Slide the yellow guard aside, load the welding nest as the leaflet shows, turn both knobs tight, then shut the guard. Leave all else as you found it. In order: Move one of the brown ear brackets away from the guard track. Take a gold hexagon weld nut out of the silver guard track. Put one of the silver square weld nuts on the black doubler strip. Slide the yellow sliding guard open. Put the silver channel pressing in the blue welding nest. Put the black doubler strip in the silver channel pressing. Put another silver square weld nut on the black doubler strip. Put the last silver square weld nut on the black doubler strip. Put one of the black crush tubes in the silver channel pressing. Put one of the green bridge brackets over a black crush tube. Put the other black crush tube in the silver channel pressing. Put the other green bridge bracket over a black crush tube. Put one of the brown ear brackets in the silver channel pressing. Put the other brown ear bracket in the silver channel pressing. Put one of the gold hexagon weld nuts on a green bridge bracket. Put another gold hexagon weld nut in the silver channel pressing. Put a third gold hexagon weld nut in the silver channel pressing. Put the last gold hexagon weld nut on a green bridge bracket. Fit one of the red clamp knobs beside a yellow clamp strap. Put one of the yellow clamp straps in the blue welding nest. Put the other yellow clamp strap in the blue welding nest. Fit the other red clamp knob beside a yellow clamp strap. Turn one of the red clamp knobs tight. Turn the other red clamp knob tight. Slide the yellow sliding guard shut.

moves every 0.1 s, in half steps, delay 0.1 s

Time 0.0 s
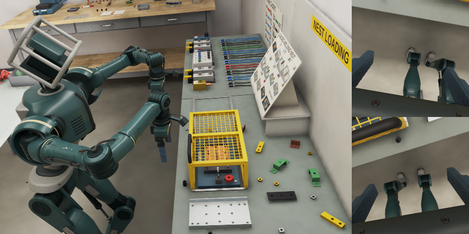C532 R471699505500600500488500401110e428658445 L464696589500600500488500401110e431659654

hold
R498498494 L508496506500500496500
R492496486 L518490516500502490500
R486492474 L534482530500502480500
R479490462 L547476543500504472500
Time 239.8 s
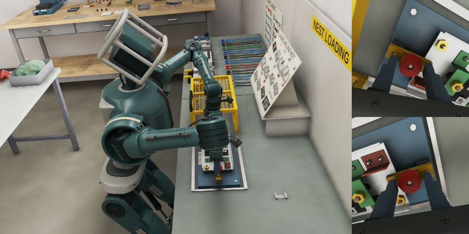C532 R518734513500600501496501400041e512644447 L522733579500600500527500404042e505659650

R500500500500390500500 L500500500500392500500
R500500500500390500500e500506496 L500500500500392500500e500502502
R500500500500390500500 L500500500498390500500
R500500500500414500500 L500500500498414500500
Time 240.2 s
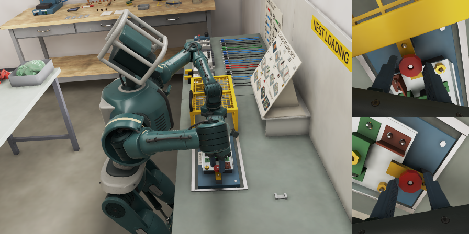C532 R518734513500600501560501420041e512645446 L522733579500600500582500442042e505659650

R500500500500456500500 L500500500500456500500
L500500500
hold
hold
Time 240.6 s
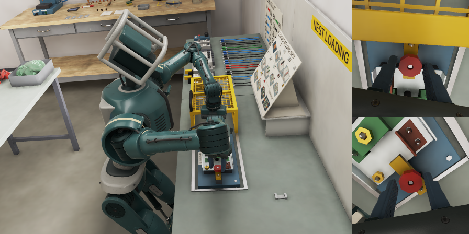C532 R518734513499600500586501449041e512646445 L522733579500600500598500478042e505660650

R500500500500500500460 L500500500500500500460
R500500500500500500460 L500500500500500500460
R500500500500500500462 L500500500500500500461
hold
R498500502502508500500 L500500500500508500500
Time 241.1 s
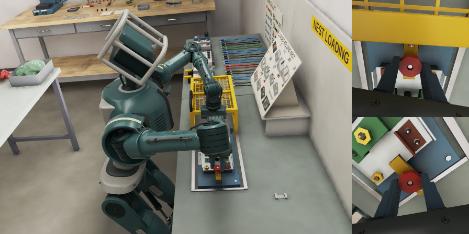C532 R518734513500600500586500449033e512646445 L522733579500600500598500478033e505660650

R498500502500544500500e500492502 L498500500500544500500e502492498
R500500502500584500500 L498500500500584500500
R500500500500606500500 L498500500500604500500
R500500500500610500500e500490504 L498500500500610500500
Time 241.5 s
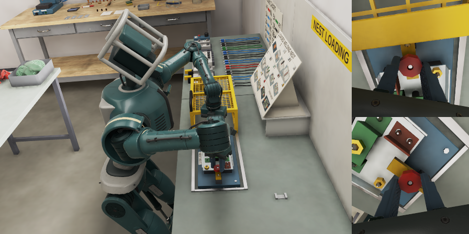C532 R518734513500600500568500426032e512645446 L523733579501600500587499451033e505659650

R500500500500610502500 L498500500500610500500
R500500500500610502500 L498500500500610500500
R500500500500610500500e498490506 L498500502500610500500e500494500
R500500500500610500500 L498500502500610500500
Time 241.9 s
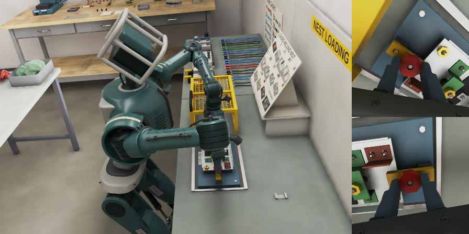C532 R518734513500600501496501400032e512644447 L523733579500600500527500404033e505659650

R500500498500610502500 L498500502500610500500
R500500498500610502500e498488504 L498500502500610500500e498496500
R500500496500610502500 L498500502500610500500
R500500496498610502500 L498500502500610500500
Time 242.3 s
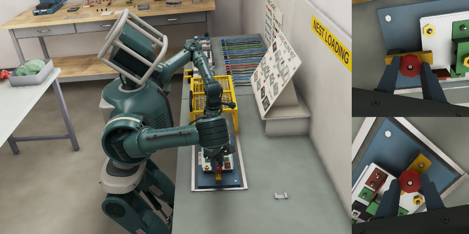C532 R518734514500600501426500433032e511642448 L522733579500600499451499413033e505658649

R500500496498610502500 L498500502500610500500e498496502
R498500496498602502500 L498500502500604500500
R498500496498566502500 L498500502500568500500
R498500496498526502500
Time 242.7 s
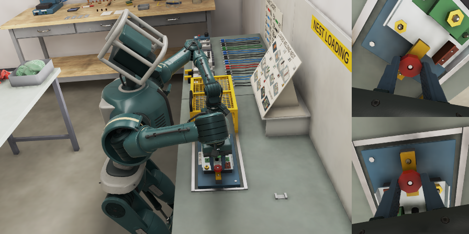C532 R519734514500600501400500503032e511640449 L522733579500600500404500472033e505657649

hold
hold
R498500496500544502500e500490506 L500500502500544500500
R498500496500586502500 L500500502500588500500
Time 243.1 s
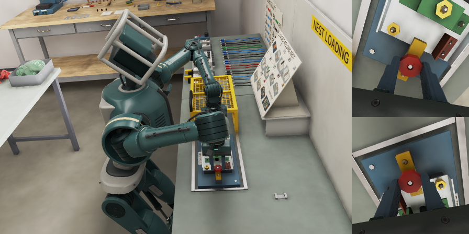C532 R519734514500600501401500514032e511640449 L522733579500600500401500483033e505657649

R496500496498608502500 L500500502500608500500
R496500498498610504500e496486510 L500500502500608500500e496496502
R496500498500610504500 L500500502500610500500
R494500498500610504500 L500500502500610500500
